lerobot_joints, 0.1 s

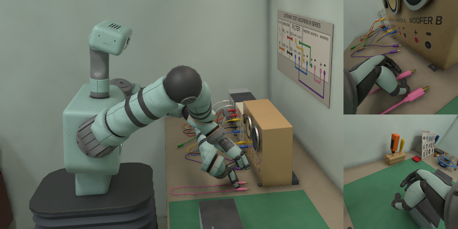R joints 127 53 -118 126 -137 90 -28, 486 -149 992, 39 27 -88, 39 -92 -11, 12, tips 14 23 90, 14 56 92, 5 37 62. L joints 79 20 -92 87 93 -134 -125, 508 68 798, 50 -3 -87, -6 -100 0, 11, tips 14 -23 90, 15 -57 91, 5 -37 62. Torso joints 228. Base. Camera 288 -1239 1562, -1 94 -33, 100 -2 -9
{"right_j1.pos": 127.0, "right_j2.pos": 53.1, "right_j3.pos": -117.6, "right_j4.pos": 126.1, "right_j5.pos": -136.8, "right_j6.pos": 89.5, "right_j7.pos": -28.5, "right_grip.pos": 14, "right_thumb_x.pos": 14.2, "right_thumb_y.pos": 22.5, "right_thumb_z.pos": 90.1, "right_index_x.pos": 14.4, "right_index_y.pos": 56.5, "right_index_z.pos": 91.8, "right_middle_x.pos": 5.4, "right_middle_y.pos": 36.9, "right_middle_z.pos": 62.0, "left_j1.pos": 79.3, "left_j2.pos": 20.4, "left_j3.pos": -91.7, "left_j4.pos": 87.2, "left_j5.pos": 93.2, "left_j6.pos": -134.2, "left_j7.pos": -125.2, "left_grip.pos": 14, "left_thumb_x.pos": 14.4, "left_thumb_y.pos": -22.7, "left_thumb_z.pos": 90.2, "left_index_x.pos": 14.7, "left_index_y.pos": -56.5, "left_index_z.pos": 91.4, "left_middle_x.pos": 5.0, "left_middle_y.pos": -36.6, "left_middle_z.pos": 62.3, "t1.pos": 228.4, "forward.pos": 0.0, "left.pos": 0.0, "turn_left.pos": 0.0}

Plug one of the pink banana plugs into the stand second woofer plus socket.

{"right_j1.pos": 127.0, "right_j2.pos": 53.1, "right_j3.pos": -117.6, "right_j4.pos": 126.0, "right_j5.pos": -136.8, "right_j6.pos": 89.5, "right_j7.pos": -28.5, "right_grip.pos": 15, "right_thumb_x.pos": 14.2, "right_thumb_y.pos": 22.3, "right_thumb_z.pos": 90.1, "right_index_x.pos": 14.3, "right_index_y.pos": 56.6, "right_index_z.pos": 91.8, "right_middle_x.pos": 5.4, "right_middle_y.pos": 37.0, "right_middle_z.pos": 62.2, "left_j1.pos": 79.2, "left_j2.pos": 20.3, "left_j3.pos": -91.7, "left_j4.pos": 87.1, "left_j5.pos": 93.0, "left_j6.pos": -134.0, "left_j7.pos": -125.3, "left_grip.pos": 10, "left_thumb_x.pos": 14.4, "left_thumb_y.pos": -25.7, "left_thumb_z.pos": 90.2, "left_index_x.pos": 14.7, "left_index_y.pos": -52.5, "left_index_z.pos": 91.3, "left_middle_x.pos": 4.7, "left_middle_y.pos": -36.9, "left_middle_z.pos": 62.2, "t1.pos": 228.3, "forward.pos": 0.0, "left.pos": 0.0, "turn_left.pos": 0.0}
